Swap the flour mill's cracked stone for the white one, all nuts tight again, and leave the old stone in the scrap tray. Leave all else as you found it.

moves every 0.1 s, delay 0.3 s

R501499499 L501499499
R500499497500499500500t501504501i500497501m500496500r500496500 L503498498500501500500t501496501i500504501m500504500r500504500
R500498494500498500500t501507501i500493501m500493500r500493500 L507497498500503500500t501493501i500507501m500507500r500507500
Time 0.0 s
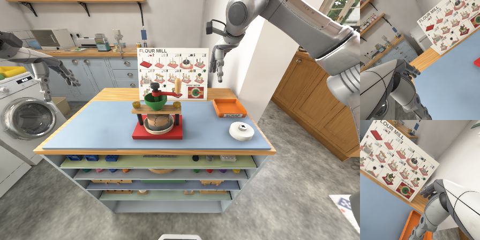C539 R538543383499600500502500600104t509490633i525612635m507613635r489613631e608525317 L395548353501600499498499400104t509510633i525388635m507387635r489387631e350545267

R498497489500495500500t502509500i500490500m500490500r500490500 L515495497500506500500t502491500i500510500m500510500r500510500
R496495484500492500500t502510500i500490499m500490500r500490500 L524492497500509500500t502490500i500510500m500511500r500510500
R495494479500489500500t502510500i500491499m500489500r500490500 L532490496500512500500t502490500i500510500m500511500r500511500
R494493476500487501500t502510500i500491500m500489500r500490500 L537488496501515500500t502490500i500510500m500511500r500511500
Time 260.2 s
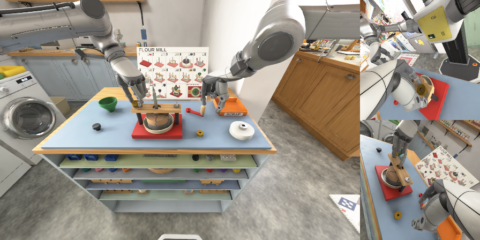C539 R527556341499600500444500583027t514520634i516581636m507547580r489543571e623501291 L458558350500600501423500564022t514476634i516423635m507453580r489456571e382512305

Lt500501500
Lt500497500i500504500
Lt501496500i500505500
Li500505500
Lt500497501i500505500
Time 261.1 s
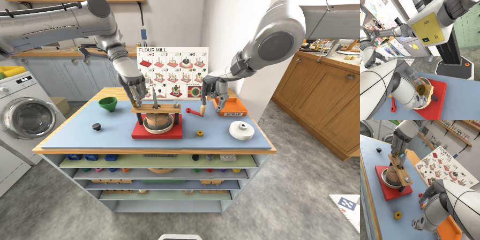C539 R527556341499600500444500583027t514520634i516581636m507547580r489543571e623501291 L458558350500600500426500567014t515471635i516429636m507453580r489456571e383512307

Lt500492497i501510497m500500497r500500497
Lt501488496i502514496m500500496
Lt501489497r500500497
Lt501489497m500500497r500500497
Lt501489497m500500497r500500497
Lt501489497m500500497r500500497
Lt501489497m500500497r500499497
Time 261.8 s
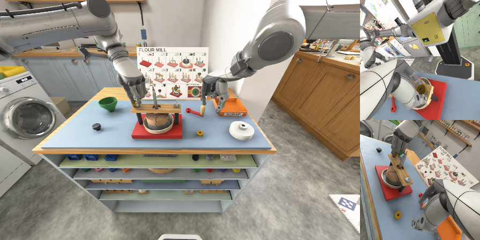C539 R527556341499600500444500583027t514520634i516581636m507547580r489543571e623501291 L458558350500600500426500567012t515469634i517430636m507453576r489456567e383512307

Lt501489497m500500497r500499497
Lt501489497m500500497r500499497
Lt501489497m500500497
Lt501489498m500499497r500499498
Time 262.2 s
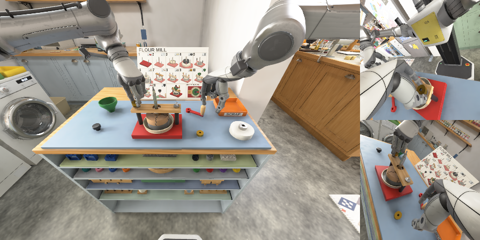C539 R527556341499600500444500583027t514520634i516581636m507547580r489543571e623501291 L458558350500600500426500567012t515469634i517430636m507453572r489455563e383512307

Lt501489498
Lt501489497r500499499
Lt501489497m500499499
L499499499500499500500t501489497
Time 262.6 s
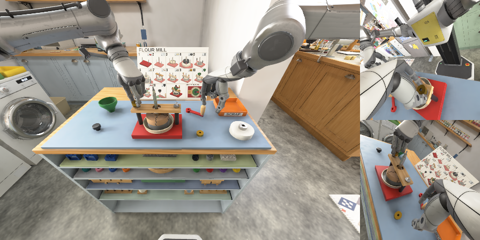C539 R527556341499600500444500583027t514520634i516581636m507547580r489543571e623501291 L458558350500600500426500567012t515469634i517430636m507452568r489454560e383512307

L499499499500494500500t501489497
L499499499500486500500t501489497
L499499499500474500500t501489497e485493482
L499499498500463500500t501489497
L499499498501457500500t500489497
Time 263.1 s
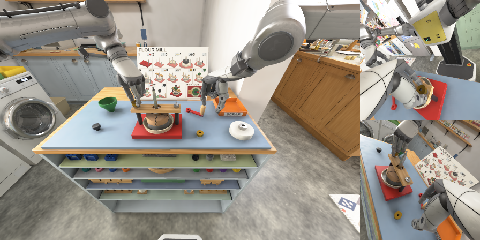C539 R527556341499600500444500583027t514520634i516581636m507547580r489543571e623501291 L458558350499600500420500560013t515469634i517430636m507451567r489454560e382512305

L499499499501456500500t501489497e479489467
L499498499501456500500t500489498
L499499499501456499500t500489498
L499499498501456499500t500490497e490486471
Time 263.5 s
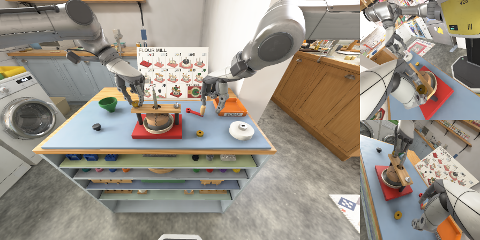C539 R527556341499600500444500583027t514520634i516581636m507547580r489543571e623502291 L458559350499600499400499509012t515469634i517430636m507451567r489454560e373508293

L499499498501456499500t500490497
L499499498501457500500t500490497
L499499498501456500500t500490498
L499499498501456500500t500490498
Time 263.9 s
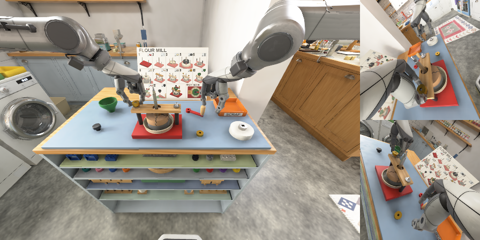C539 R527556341499600500444500583027t514520634i516581636m507547580r489543571e623502291 L458559350499600498414499449012t515468634i517430636m507451567r489454560e369502282

L499499498501456500500t500491498
L499500499501456500500t500490497e518485512
L500500499501456501500t500491497
L499499498501456501500t500490497
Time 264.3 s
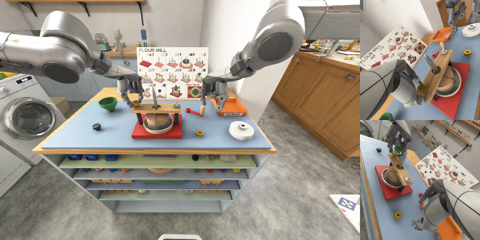C539 R527556341499600500444500583027t514520634i516581636m507547580r489543571e623502291 L458558350500600498460499409012t515468634i517429636m507451567r489454560e371498280

L499499499500459501500t500490497
L499499499500469501500t500490498e529481516
L499499498500481501500t500490498
L499499498500491501500t501489498
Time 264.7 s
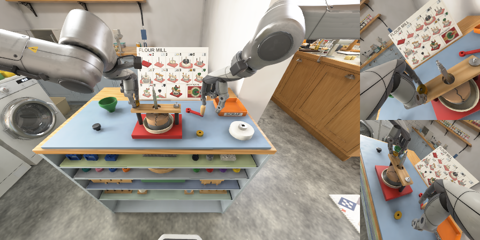C539 R527556341499600500444500583027t514520634i516581636m507547580r489543571e623502291 L457558351501600499519499402012t515469634i517430636m507451567r489454560e381490287

Lt501489497
hold
hold
Lt501492498i501508498
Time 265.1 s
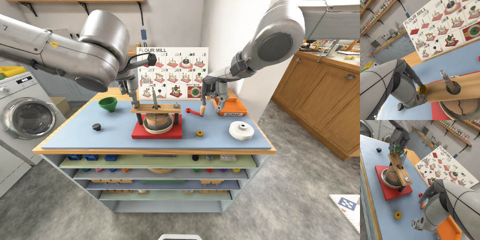C539 R527556341499600500444500583027t514520634i516581636m507547580r489543571e623502291 L457559351501600499537499407013t515469634i517431636m507451567r489454560e387487289

Lt500498500i500502500
Lt500501500i500499500
hold
Lt500501500
Lt500501500i500499500
Lt499503500i500497500
Lt499506500i500493500m500501504r500501504
Lt499504500i499495500m500501506r500501506
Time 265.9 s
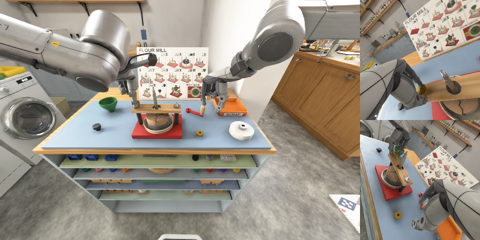C539 R527556341499600500444500583027t514520634i516581636m507547580r489543571e623502291 L457559351501600499537499407016t515471634i517428636m507451567r489454560e387487290

Lm500500506r500501506
Lm500500507r500501506
Lm500500506r500502505
L500499499500502500500m500500502
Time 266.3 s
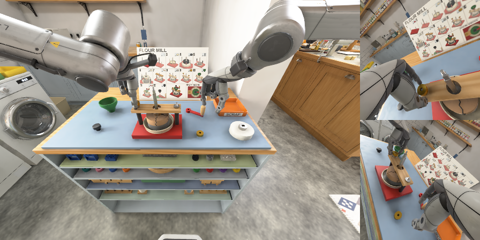C539 R527556341499600500444500583027t514520634i516581636m507547580r489543571e623502291 L457559351501600499537499407023t514476634i516423636m507452573r489455566e387487290

L500499499500506500500m500500502
L500500499500514500500r500500501
L500500498500527500500
L499500498500537500500m500501502e469520483
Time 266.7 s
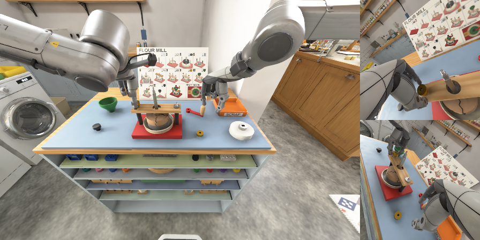C539 R527556341499600500444500583027t514520634i516581636m507547580r489543571e623502291 L457558351500600499533499406023t514476634i516422636m507452578r489457571e386487289

L499499498500542499500
L499499499500543499500
L499499500500544499500
L500499500500544499500e486512490
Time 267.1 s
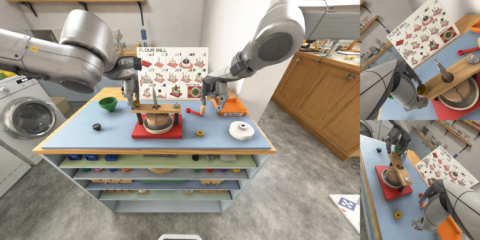C539 R527556341499600500444500583027t514520634i516581636m507547580r489543571e623502291 L458559350499600499487499401022t514476634i516422636m507453580r489457571e376494283

L500498499500544498500
L500498499500543498500
L500499499500543499500
L500499500500543499500
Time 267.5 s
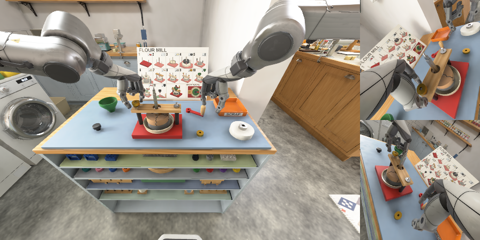C539 R527556341499600500444500583027t514520634i516581636m507547580r489543571e623502291 L458558350499600499432498427022t514476634i516422636m507453580r489457571e369500279

L501499499499544499500e510511528
L501499499499544500500
L502498499499544500500
L501499499499544500500e522513537
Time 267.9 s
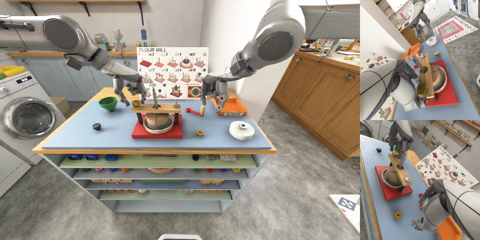C539 R527556341499600500444500583027t514520634i516581636m507547580r489543571e623502291 L457559350499600500402499479022t514476634i516422636m507453580r489457571e370504286

L501499498499544500500
L501499498499541500500
L501500498499532500500e523507527
L501500499499520501500
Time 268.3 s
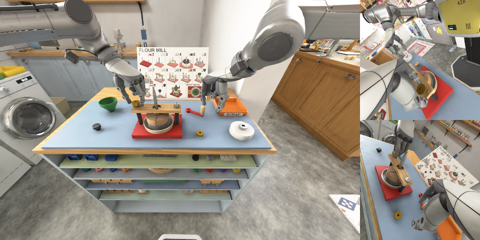C539 R527556341499600500444500583027t514520634i516581636m507547580r489543571e623501291 L457558350500600501408499540022t514476634i516422636m507453580r489457571e378509299

L501499499499509501500
L500499498499503501500
L500499498
hold
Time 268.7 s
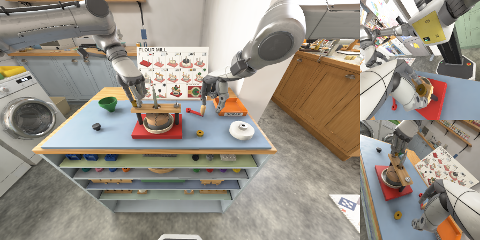C539 R527556341499600500444500583027t514520634i516581636m507547580r489543571e623501291 L457558350500600500426500567022t514476634i516422636m507453580r489457571e383511306

hold
hold
hold
hold
